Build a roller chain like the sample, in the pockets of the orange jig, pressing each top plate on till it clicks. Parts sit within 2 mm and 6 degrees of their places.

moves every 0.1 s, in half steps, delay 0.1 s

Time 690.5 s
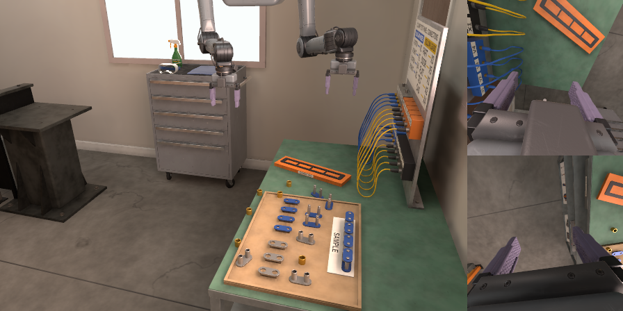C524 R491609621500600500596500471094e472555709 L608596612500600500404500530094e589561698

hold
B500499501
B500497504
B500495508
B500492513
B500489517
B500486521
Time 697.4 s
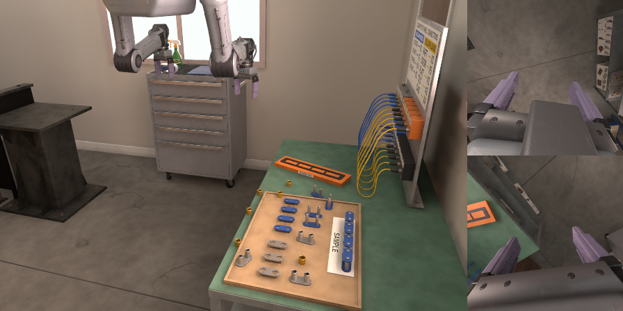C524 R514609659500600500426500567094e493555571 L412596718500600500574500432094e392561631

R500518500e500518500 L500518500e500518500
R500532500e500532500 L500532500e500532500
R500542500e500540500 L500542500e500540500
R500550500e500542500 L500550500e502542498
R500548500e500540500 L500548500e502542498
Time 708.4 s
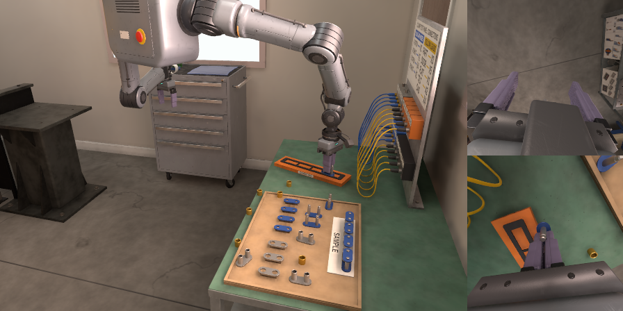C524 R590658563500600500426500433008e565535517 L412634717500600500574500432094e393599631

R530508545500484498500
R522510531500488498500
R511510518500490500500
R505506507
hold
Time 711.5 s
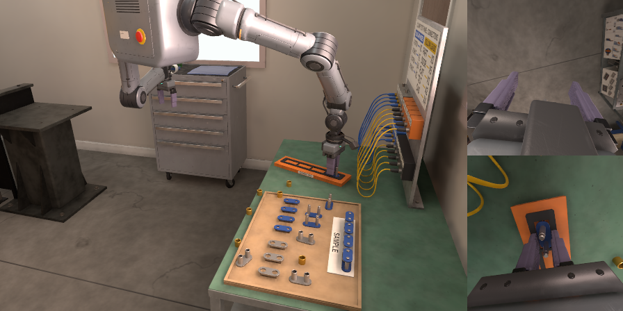C524 R597665574502600501435502424024e566542530 L412634717500600500574500432094e393599631

R500458498500502500500e507470482
R495460481500514500500
R486468458500528502500
R478480433500540502500
R473488415500546502500
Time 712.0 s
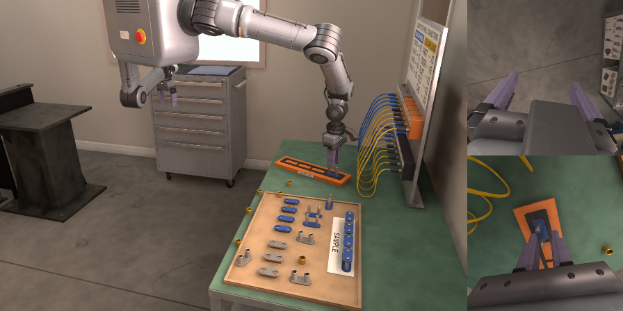C524 R595654568502600501425502434024e566534517 L412634717500600500574500432094e393599631

R469494408500548502500
R469496406500550502500
R471500406500550502500
R471502408500550502500
R474504411500550502500
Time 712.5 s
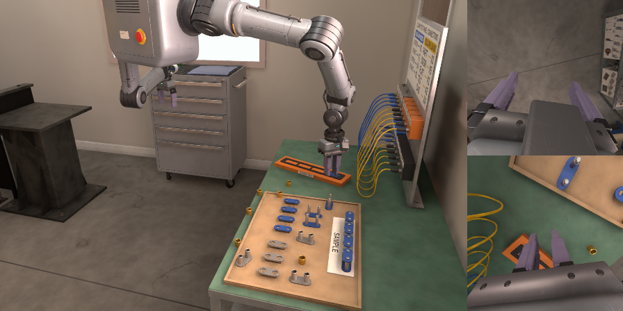C524 R587653544501600500404501472024e560529500 L412634717500600500574500432094e393599631

R477506415500550500500
R483508426500550500500
R488512441500548502500
R493514463500538502500
R496514478500526500500
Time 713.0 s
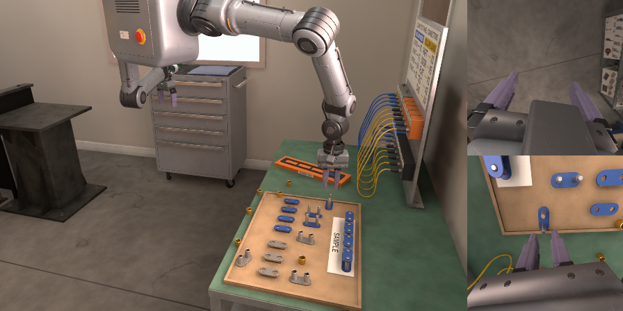C524 R581655523500600500402500520024e554524490 L412634717500600500574500432094e393599631

R498508488500514500500
R499502496
hold
hold
R501518504
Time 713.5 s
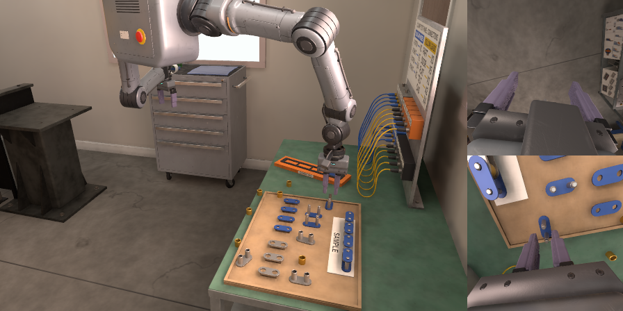C524 R581657520500600500405500532024e554524490 L412634717500600500574500432094e393599631

R501536506
R499544506
R500540502
R502530498
R500520500e509512517
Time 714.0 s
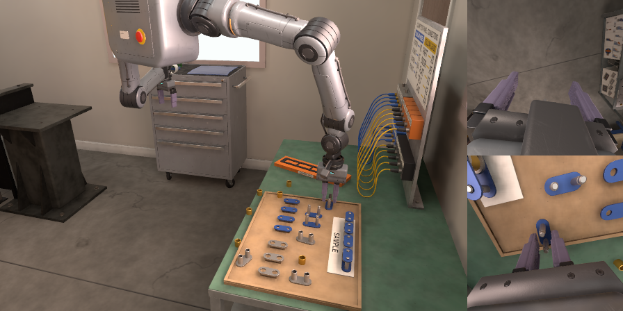C524 R581667520500600500405500532024e556531495 L412634717500600500574500432094e393599631

R500512500
R502502502
hold
R500500500498500500476
hold
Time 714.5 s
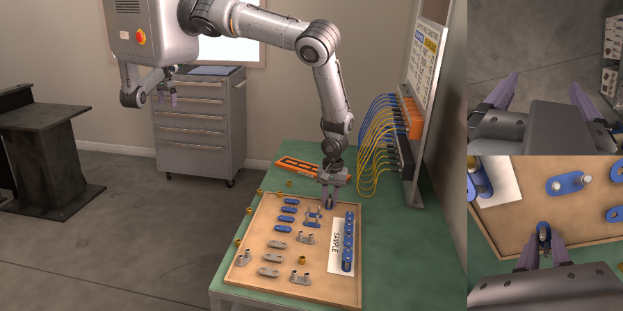C524 R581668520500600500405500532024e557531496 L412634717500600500574500432094e393599631

hold
hold
hold
hold
R498498500
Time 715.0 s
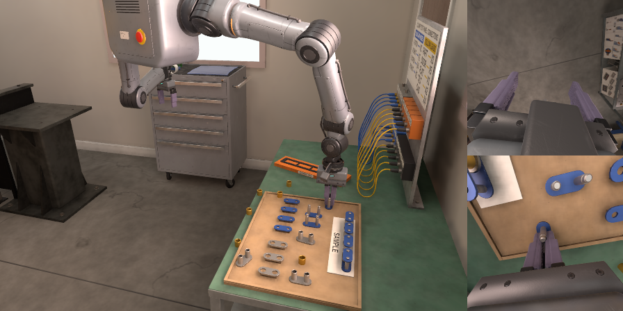C524 R581668520500600500405500532009e557531497 L412634717500600500574500432094e393599631

R498492500
R500482500
R502472500
R502464498
R500468500
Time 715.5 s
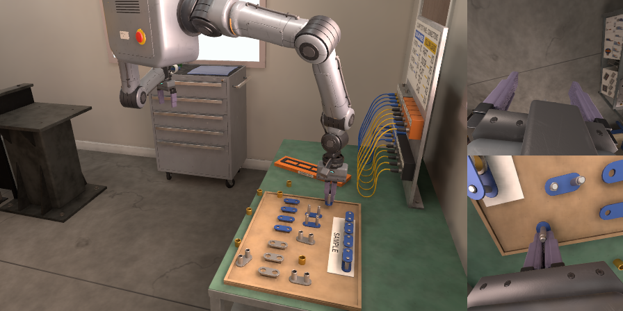C524 R581663520500600500405500532009e556527493 L412634717500600500574500432094e393599631

R500478500
R500490500
hold
hold
R501486506500490500500
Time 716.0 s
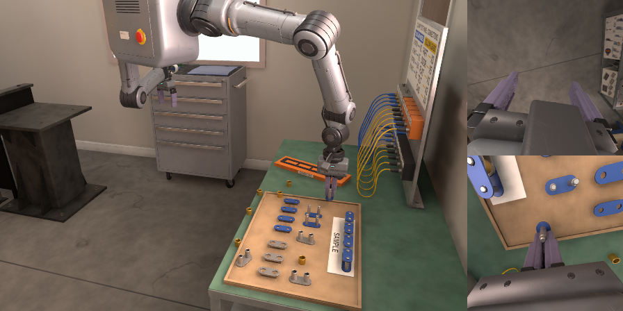C524 R581660520500600500405500532008e555526492 L412634717500600500574500432094e393599631

R501472516500478500500
R502466536500470500500
R504468556500466500500
R505476574500464500500
R506486582500464500500
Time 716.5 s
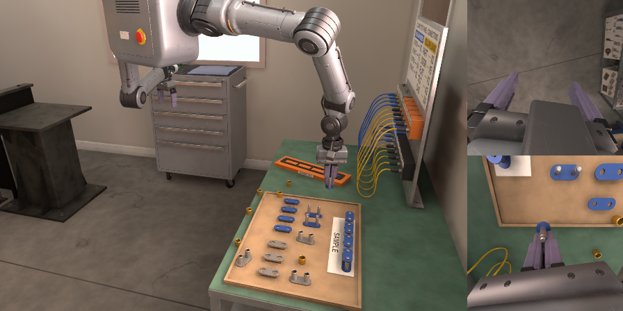C524 R582652530500600500400500508008e555524491 L412634717500600500574500432094e393599631

R507490584500464500500
R504494582500464500500
R507496584500464500500
R505500584500466500500
R505500586500466500500e523518561
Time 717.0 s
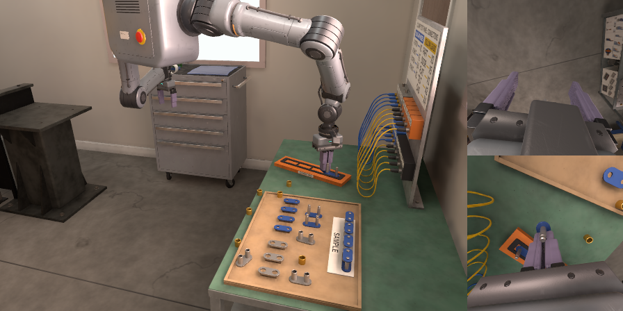C524 R583651556500600500405500470008e562530506 L412634717500600500574500432094e393599631

R505502584500464500500e522518565
R506504582500464500500e520516569
R505506576500464500500
R506506568500464500500
R504510556500464500500
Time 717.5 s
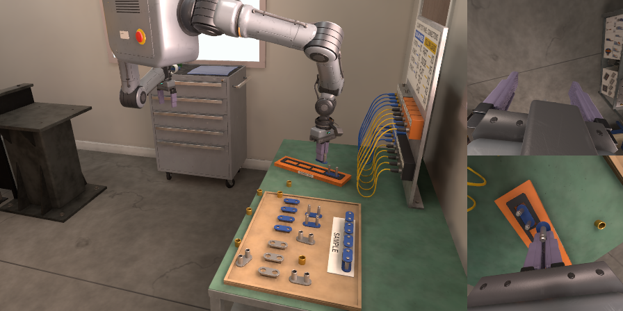C524 R585652578500600500421500438008e567535524 L412634718500600500574500432094e393599631

R501516540500466500500
R501520526500472500500
R500526512502484500500
R501528504
R500526500500500498500
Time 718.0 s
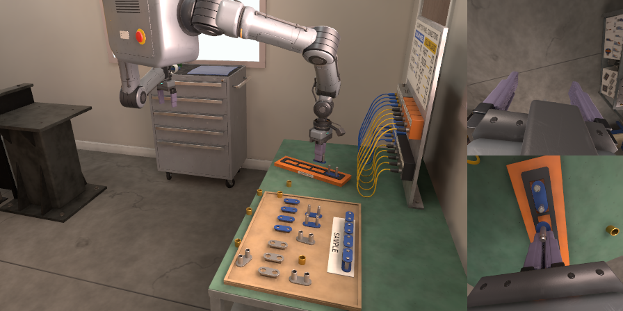C524 R585657584500600500436500424008e567538531 L412634718500600500574500432094e393599631

R500518500
R500508498500500500500
hold
hold
R500500502
R500502502500500498500
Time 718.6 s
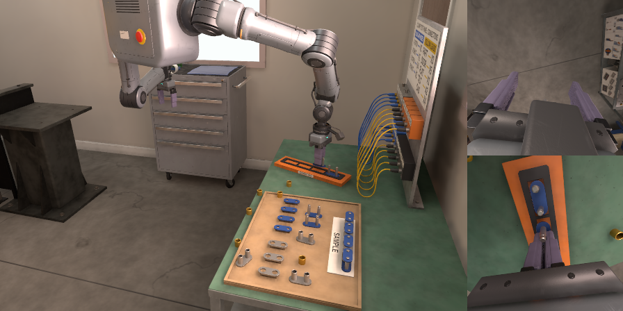C524 R585661584500600500436500424008e567540533 L412634717500600500574500432094e393599631

R500510500504500487500
R498520500508500476500
R498520498505500483500
R498514498
R502508502
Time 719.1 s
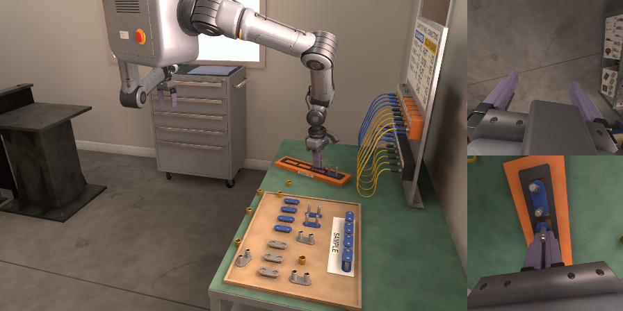C524 R585664584511599503436510424008e566542530 L412634717500600500574500432094e393599631

R500506500
R496502499
R491500497
R494502499500500502500
R496504501499500506500
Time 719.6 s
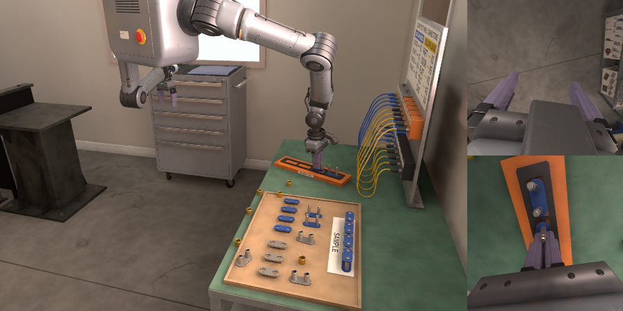C524 R584665584512599503436510424008e566543530 L412634717500600500574500432094e393599631

R496504501497500509500
R498504500498500511500
R500504500498500511500
R500502502497500509500
R500502502497500505500
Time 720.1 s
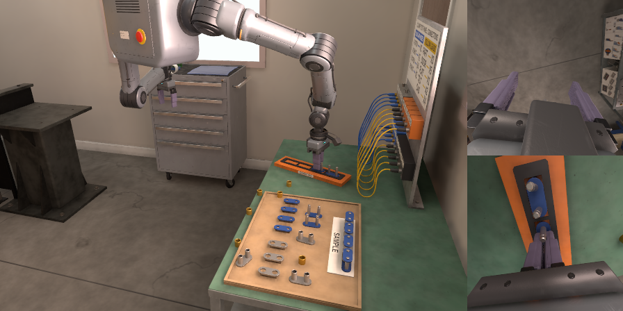C524 R584666584504600502436504424008e566543533 L412634717500600500574500432094e393599631

hold
hold
R500502500500500500516
hold
hold
hold
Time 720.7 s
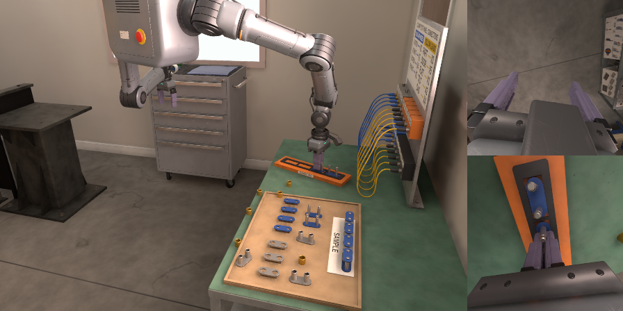C524 R585666584502600500436501423012e566544535 L412634717500600500574500432094e393599631

R500498500
R500486500
R502474500
R502462500
R500456498
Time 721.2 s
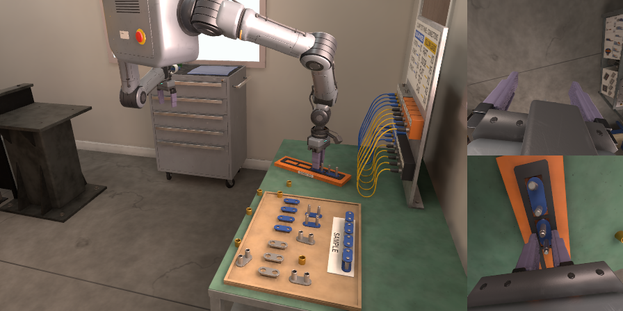C524 R584663584502600500436501423024e566542533 L412634717500600500574500432094e393599631

R494460479500496500500e504470465
R488470455500492500500e502468453
R483480428500490500500
R478486410500488502500
R475492403500488502500
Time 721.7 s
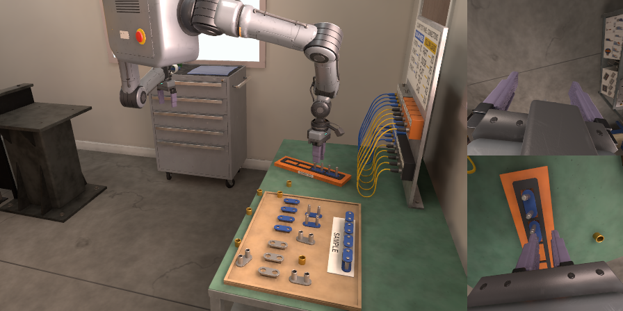C524 R582653572502600501441502420024e566533516 L412634718500600500574500432094e393599631

R475496403500488500500
R476498401498488500500
R476498401498488502500
R477500403500488502500
R474502401500488500500
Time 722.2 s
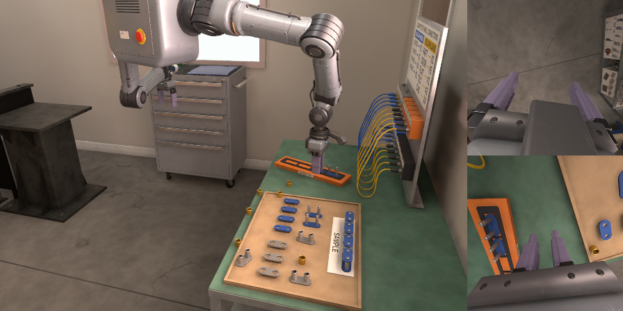C524 R575652548501600500449501414024e560527500 L412634717500600500574500432094e393599631

R474502401500488500500
R477502403500488500500
R477504405500488500500
R478508410500488502500
R480510424500488502500
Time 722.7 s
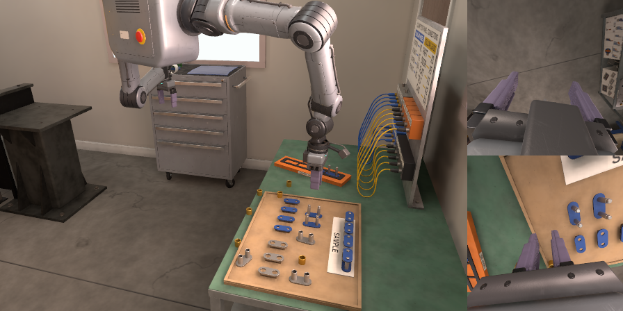C524 R568653520501600500460500408024e550519485 L412634717500600500574500432094e393599631

R485512440500488500500
R491514461500490500500
R494514477498494500500
R498508490500496500500
hold
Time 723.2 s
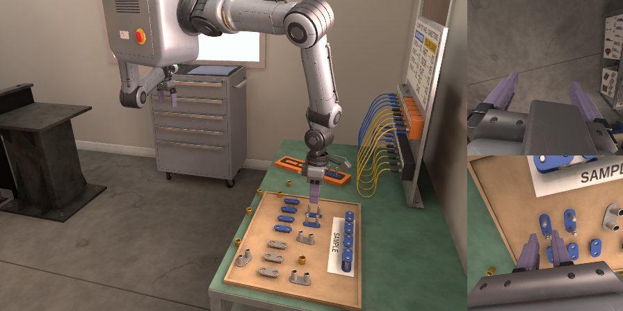C524 R565657506500600500469500405024e548517482 L412634717500600500574500432094e393599631

hold
hold
R498518502
R498538502
R498544502
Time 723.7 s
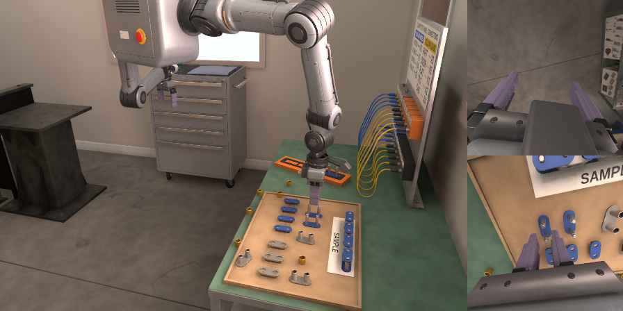C524 R565658505500600500470500405024e548518483 L412634717500600500574500432094e393599631

R500540500
R500532500
R500520500
R500510500
hold
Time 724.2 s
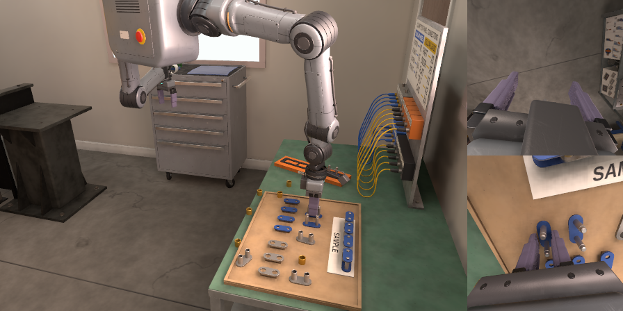C524 R565668506500600500470500405024e553526489 L412634718500600500574500432094e393599631

hold
R500500500500500500476
hold
hold
hold
hold
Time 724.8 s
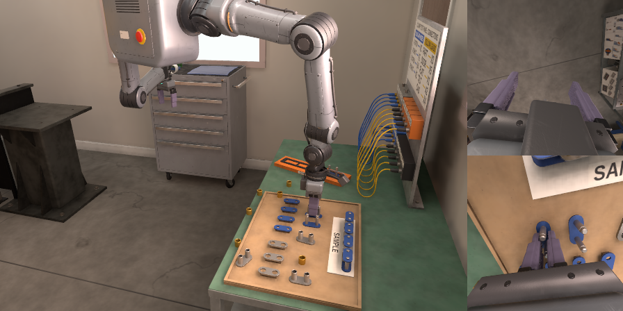C524 R565668506500600500470500405009e553526489 L412634717500600500574500432094e393599631

hold
R500498500
R500490500
R502482500
R500472500
R500464500
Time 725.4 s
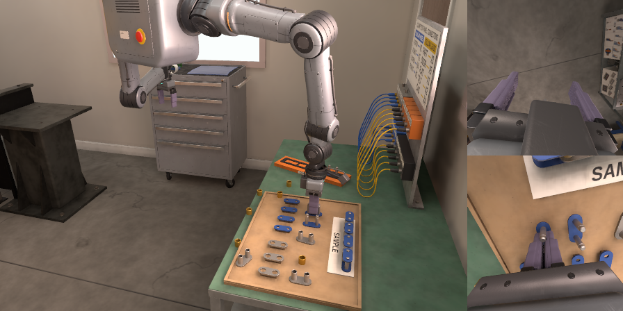C524 R565666506500600500470500405008e552524487 L412634717500600500574500432094e393599631

R500468500
R502478500
R500490500
hold
R500500500
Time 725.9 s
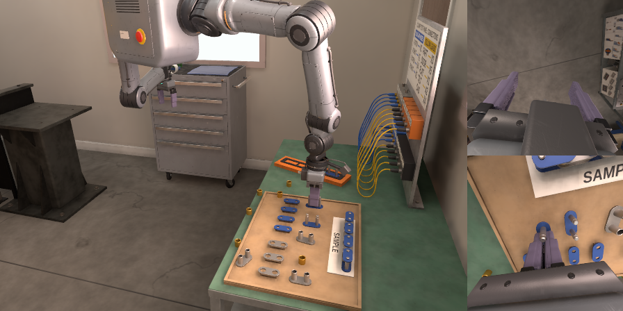C524 R565660506500600500470500405008e549519483 L412634717500600500574500432094e393599631

hold
R500496502
R502482510500502500500
R502468522500506500500
R504466548500508500500
R507470576500510500500
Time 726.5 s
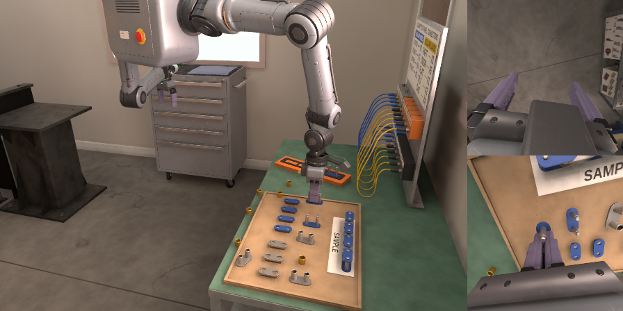C524 R565656508500600500468500405008e548517482 L412634717500600500574500432094e393599631

R510478592498512500500
R509486596498510500500
R509492598500510500500
R509494598500512500500
R509498598500510500500
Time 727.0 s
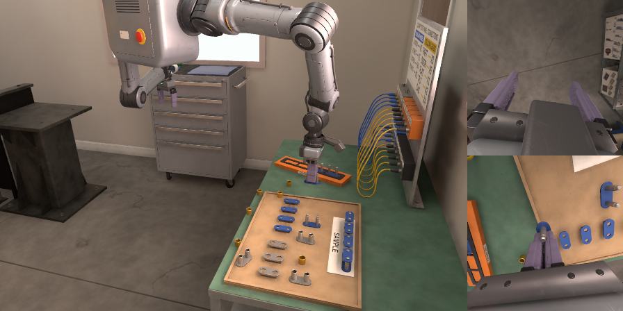C524 R567650535500600500457500410008e555523491 L412634717500600500574500432094e393599631

R510500600500510500500e535530561
R510500600500510500500e534528567
R511498598500510500500e531528572
R509500598500512500500e527528574
R509502598500512500500e524526577
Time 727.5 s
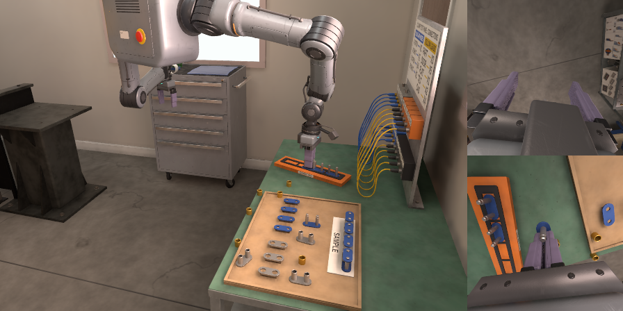C524 R570650563500600500448500414008e564532510 L412634717500600500574500432094e393599631

R509504598500510500500e520524580
R509506596500510500500
R507508586500510500500
R507512572500510500500
R505516552500510500500
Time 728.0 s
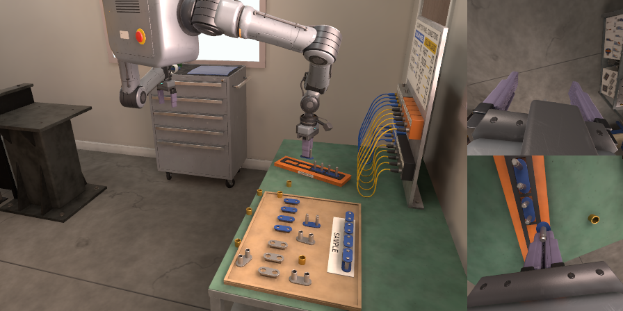C524 R572652586500600500441499420008e567537528 L412634718500600500574500432094e393599631

R504520532500508500500
R503526516
R501530504502502500500
R498526498
R500518498
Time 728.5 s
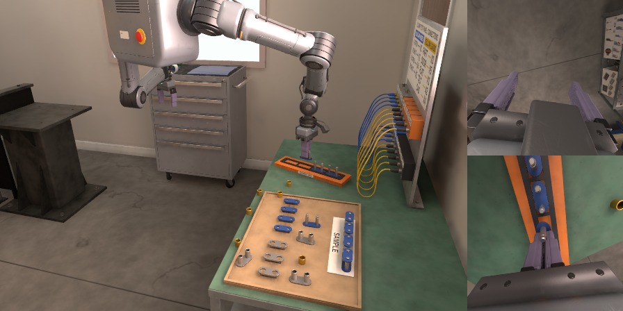C524 R573658595500600500436500423008e566543537 L412634718500600500574500432094e393599631

hold
R500502500
hold
hold
R500510500503500485500
R498520500506500475500
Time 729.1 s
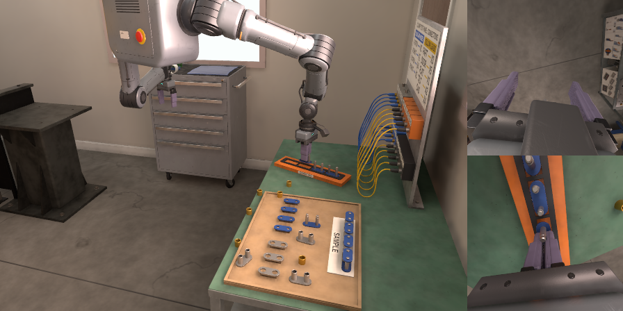C524 R573661594500600500436500423008e566544537 L412634717500600500574500432094e393599631

R496520499505500483500
R500514500
R502508500
R500504500
R494502501
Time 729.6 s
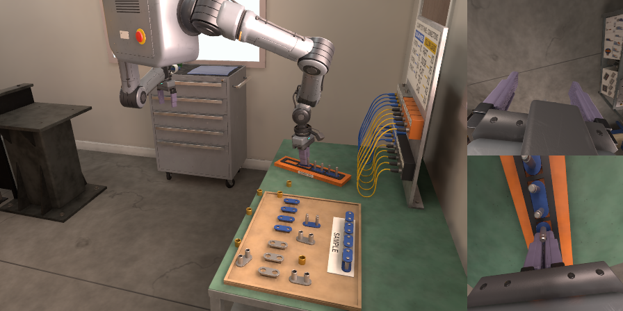C524 R573665594512599503436510424008e565546536 L412634717500600500574500432094e393599631

R492502499
R494502499500500502500
R496504499499500506500
R496504499497500509500
R496504501496500511500
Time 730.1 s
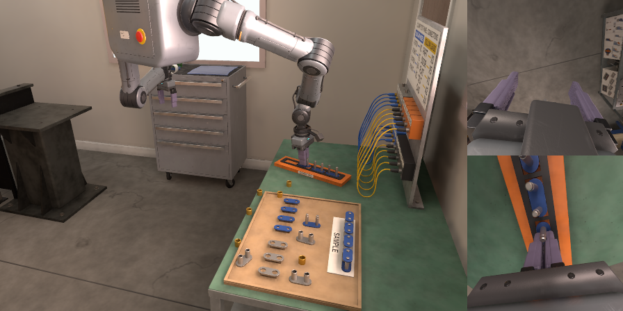C524 R572666594509599503436509424008e565547536 L412634717500600500574500432094e393599631

R498504500496500511500
R500502500498500511500
hold
hold
R498500500500500500516
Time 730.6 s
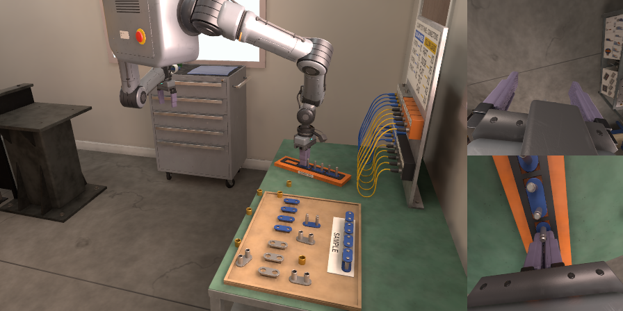C524 R572666594502600501435502424008e565547538 L412634717500600500574500432094e393599631

hold
hold
hold
hold
hold
R502498500
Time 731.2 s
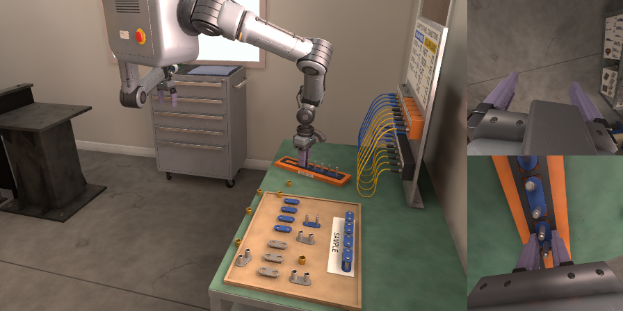C524 R572666594502600501436502424024e565547538 L412634717500600500574500432094e393599631

R502488500
R502474500e508480497
R502462500
R499458496
R496464478498496500500
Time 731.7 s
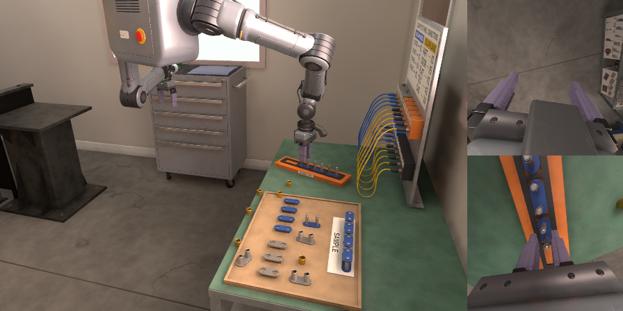C524 R572660594502600501435502424024e566544537 L412634718500600500574500432094e393599631

R494470456498494500500
R494478430500492500500
R490486408500490500500
R486492399498490502500
R488494400498490502500
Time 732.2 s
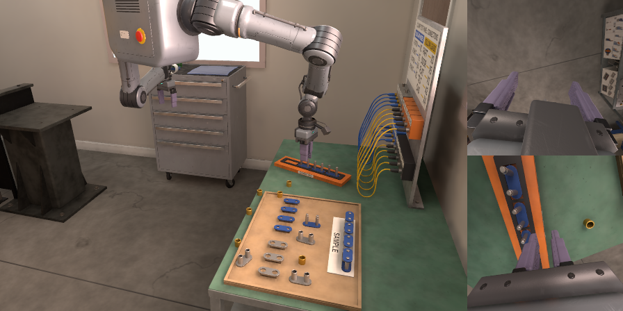C524 R570653577502600500441501419024e566537521 L412634717500600500574500432094e393599631

R491498402500490500500
R488500400500490500500
R488500399500490500500
R488500399500490502500
R488500400500490502500
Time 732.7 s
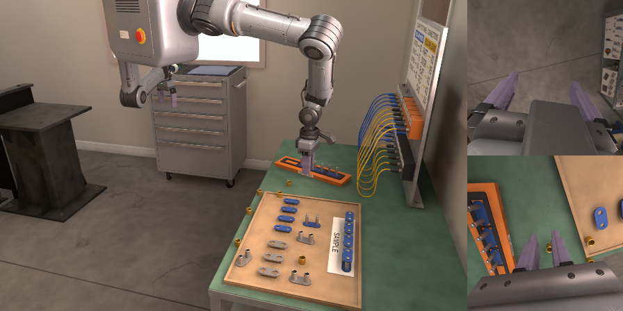C524 R567653549501600500449501414024e560529500 L412634717500600500574500432094e393599631

R491500402500490500500
R488500400500490500500
R488500399500490500500
R488502400500490500500
R488502400500490500500
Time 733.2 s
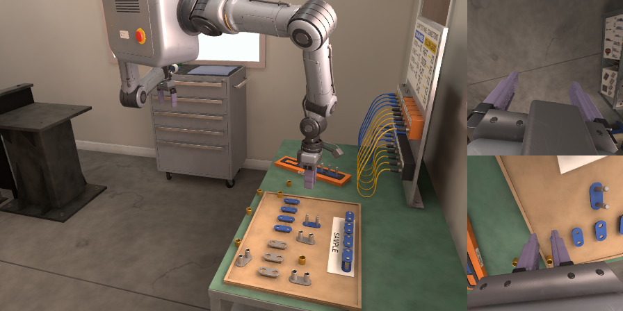C524 R564653521501600500458500409024e550519485 L412634717500600500574500432094e393599631

R489504404500490500500e472478470 Le500502500
R490508408500490500500
R493510424500490500500
R493510438498492502500
R495514460500494500500
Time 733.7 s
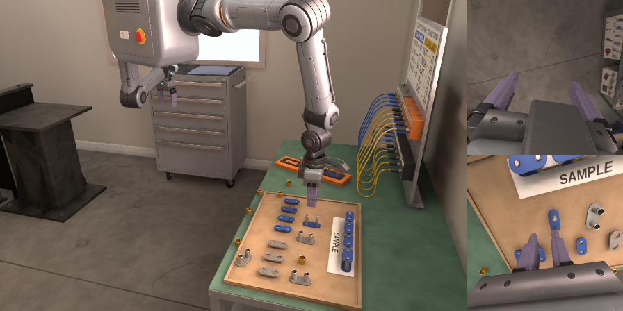C524 R561655495500600500468500405024e544513478 L412634717500600500574500432094e393599631

R498514478500494500500
R498510490
hold
hold
hold
R500518502
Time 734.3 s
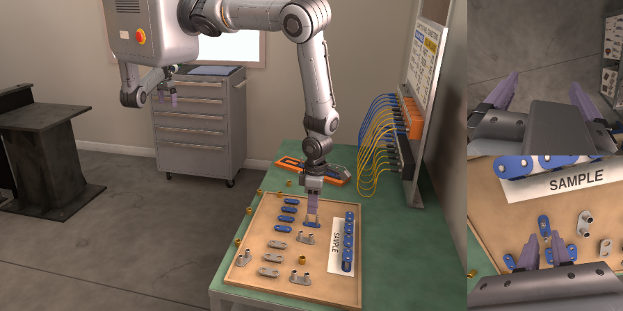C524 R561657492500600500470500405024e545514479 L412634717500600500574500432094e393599631

R500536502
R498542502
R500538500
R500530498
R500522498
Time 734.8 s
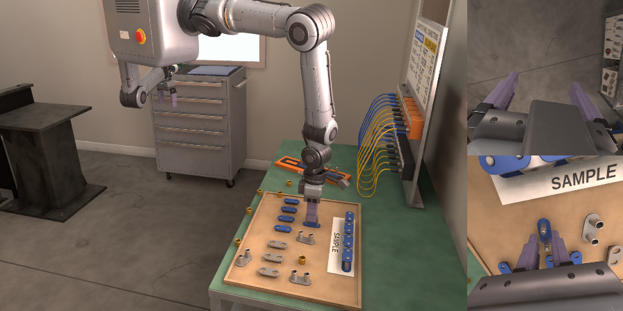C524 R561665492500600500470500405024e549521484 L412634717500600500574500432094e393599631

R500512500
hold
hold
R500498500500502500476
hold
hold
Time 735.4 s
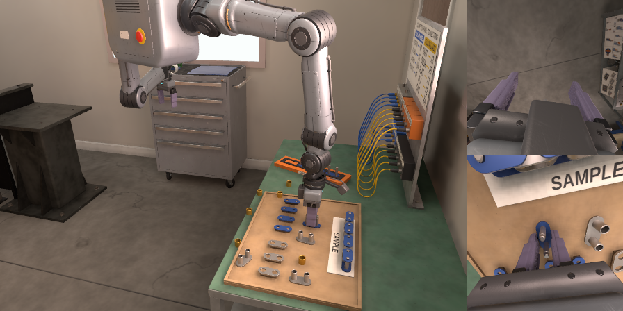C524 R560668492500600500469500405024e550524486 L412634717500600500574500432094e393599631

hold
hold
hold
hold
R500492500
